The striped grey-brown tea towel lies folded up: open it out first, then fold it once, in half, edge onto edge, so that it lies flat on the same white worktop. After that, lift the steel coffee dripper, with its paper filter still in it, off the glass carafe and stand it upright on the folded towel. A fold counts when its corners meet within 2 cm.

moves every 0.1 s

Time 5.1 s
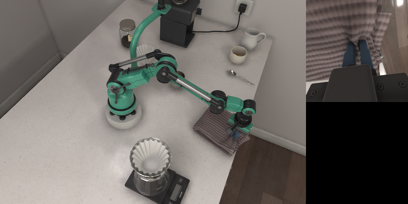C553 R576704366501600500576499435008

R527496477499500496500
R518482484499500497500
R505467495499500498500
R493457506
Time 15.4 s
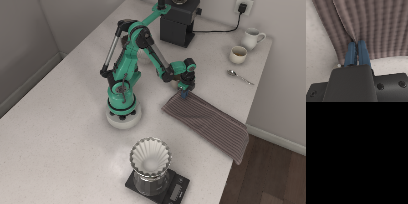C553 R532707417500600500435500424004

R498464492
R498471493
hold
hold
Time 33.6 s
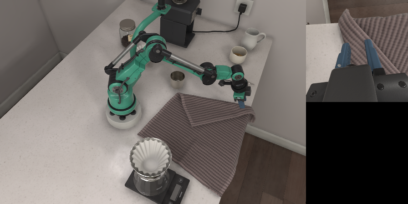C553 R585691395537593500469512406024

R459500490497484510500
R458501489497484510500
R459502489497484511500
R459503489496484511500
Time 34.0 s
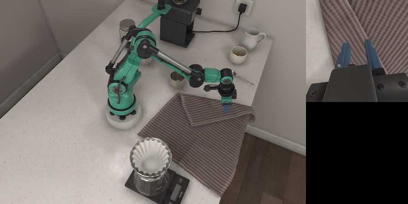C553 R567692391522597503490505401024

R457505489496484511500
R455507489497484510500
R455510488497484510500
R456512489497484510500
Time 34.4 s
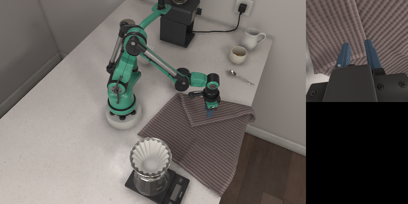C553 R551695387510599502510501400024

R465511491497487509500
R476508494498491506500
R488505496499495504500
R496502499
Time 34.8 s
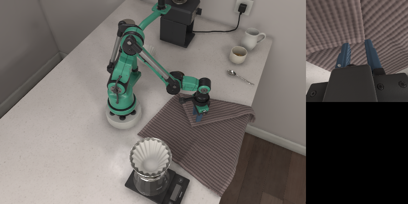C553 R540698384500600500524500403024

R500500500
hold
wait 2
R503513499
R505525499500501500500
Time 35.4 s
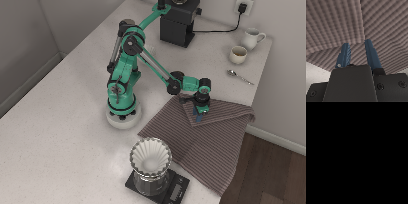C553 R541700384500600500524500403024

R504526499
R502520499
R501512500
R500505501500500500476
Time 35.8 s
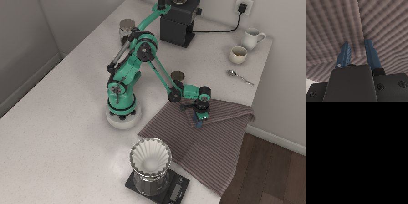C553 R542708384500600500523500403024

R500501502
R500500502
hold
R500500501
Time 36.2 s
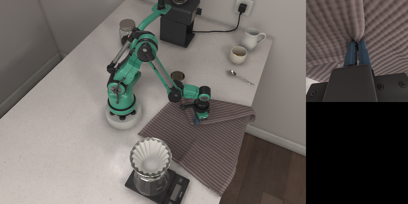C553 R542709385500600500523500403004

R501500501
R501501502
hold
R500497502
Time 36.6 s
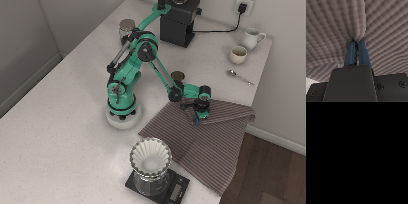C553 R542709385500600500523500403004

R501480505499502499500
R502464507498503499500
R501470505
hold
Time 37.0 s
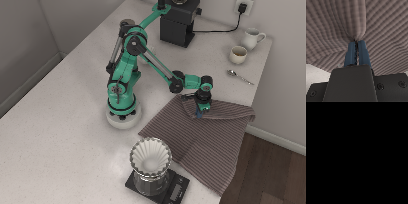C553 R543699387500600499521499402004

hold
R500500500
R500498501500501500500
R501490505499503500500
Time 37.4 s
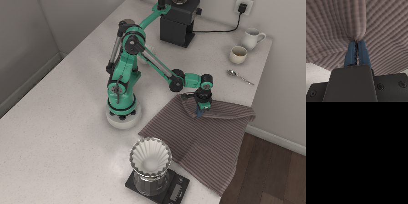C553 R543698388501600498520498402004

R502481511498505500500
R504472520496508499500
R506467528495511498500
R508469534493514498500
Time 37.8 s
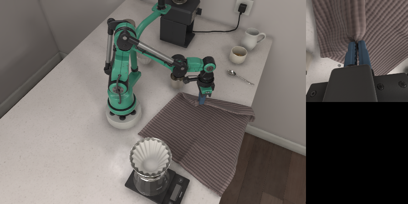C553 R544688395501600493510493401004

R508475537493516498500
R509482539493517498500
R509488538493517498500
R509493538492517498500
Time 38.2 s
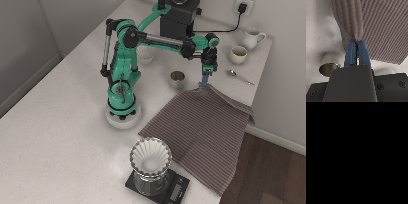C553 R549679412501598481484481403004

R508498538492517498500
R508503539492517498500
R508507538493516498500
R509512538493516498500
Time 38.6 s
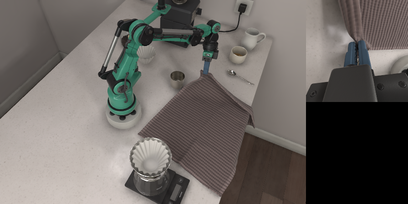C553 R552680428497595470462471412004

R508518538493516498500
R508525538492516498500
R507530534493515498500
R506536528495513498500
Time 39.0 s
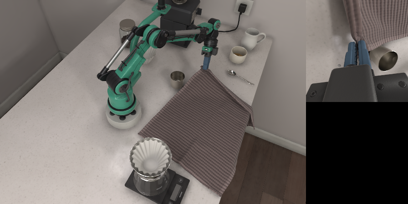C553 R556691443492592461443464426004

R505540522496510498500
R503536514497506499500
R502525506499503500520
R501513503
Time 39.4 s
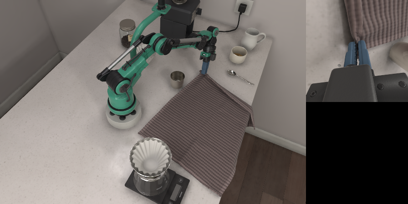C553 R557704448490591459437462432004

R500505501
hold
hold
hold
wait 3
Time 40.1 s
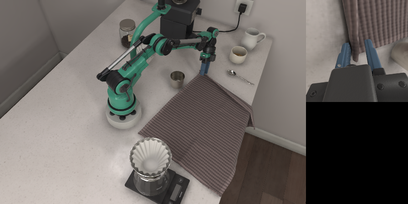C553 R557704448490591459437462432024

R502489505
R504478507
R509477493505500499500
R515483473509500498500
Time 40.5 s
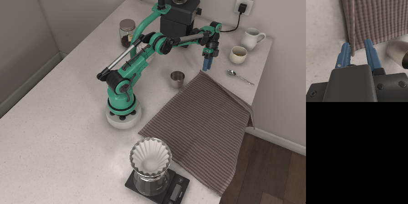C553 R559697447491592463437466430024

R518491457512500497500
R519497451514500497500
R519500449514500496500
R519501449514500496500
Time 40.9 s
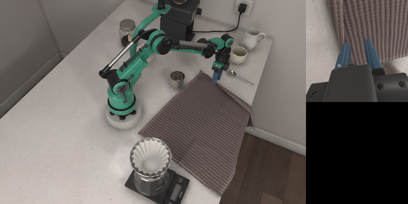C553 R567696426496598482435483426024

R518502450513500497500
R518502452513500497500
R515502460510500498500
R510503473507500498500
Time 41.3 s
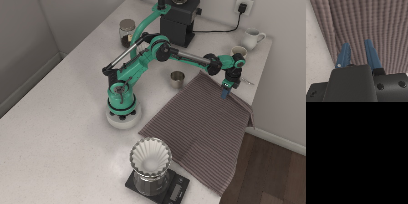C553 R573696410499600497435497424024

R505502485
hold
R500500500
hold
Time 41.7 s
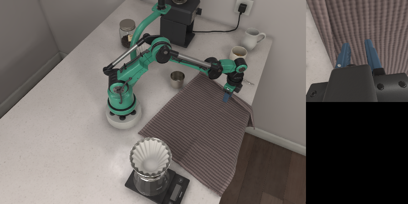C553 R574697406500600500435500424024

hold
hold
R508506494500501500500
R516513488500503500500
R520520486500504500500
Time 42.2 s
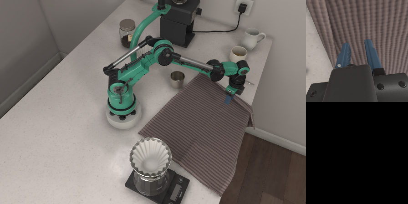C553 R577699404500600500434500425024

R521524489500503500500
R520520500497502496500
R519513511493501492500
R519505518490500489500
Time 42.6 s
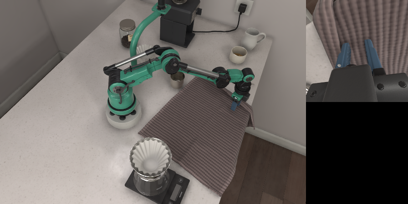C553 R585707403505600495431500427024

R521501521488500487500
R521499522488500486500
R521499523487500486500
R521498522488500486500
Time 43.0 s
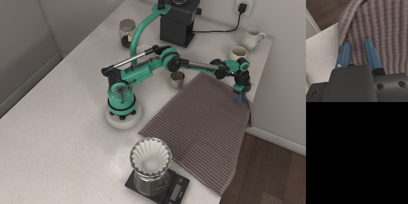C553 R593707411521596480431500427024

R519494520489500487500
R511481512494500492500
R502470502499500498500
R494475493506500505500
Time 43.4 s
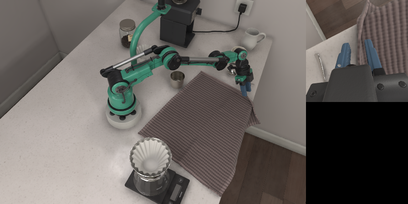C553 R599702417534589469431501427024

R490486487510500510500
R488495484512500513500
R486498482513499514500
R485498481513499514500
